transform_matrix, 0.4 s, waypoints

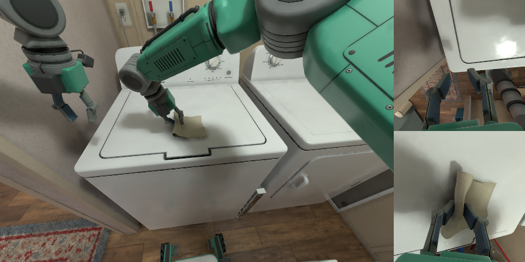R 521 8 967, 11 -39 -91, 1 -92 39, 15. L 440 252 1083, 0 17 -98, 0 -98 -17, 34. Base. Head -8 44. Camera 125 -8 1299, 71 -10 -70, -14 -99 0
right matrix: 0.994 0.015 0.109 0.521 0.056 -0.919 -0.390 0.008 0.094 0.393 -0.915 0.967; gripper: 0.015
left matrix: 1.000 -0.002 0.002 0.440 -0.002 -0.985 0.175 0.252 0.001 -0.175 -0.985 1.083; gripper: 0.034
base: 0.000 0.000 0.000
head: -0.140 0.767

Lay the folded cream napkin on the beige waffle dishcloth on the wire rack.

right matrix: 0.901 0.020 0.434 0.516 0.040 -0.999 -0.035 0.002 0.432 0.049 -0.900 0.969
left matrix: 1.000 -0.002 0.002 0.440 -0.002 -0.984 0.176 0.252 0.002 -0.176 -0.984 1.083
head: -0.143 0.767
